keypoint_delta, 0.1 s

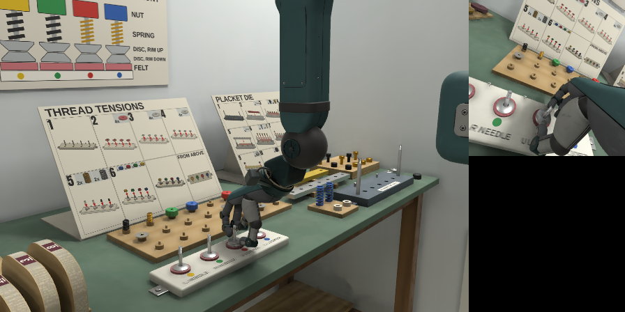R 2 319 740, -20 97 -12, -52 0 85, 21, tips 17 22 106, 17 72 108, 7 43 71. Camera 341, 0 20 98, 100 0 0

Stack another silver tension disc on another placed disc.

R500500500502500496497500504t500500500i500501500m500500503
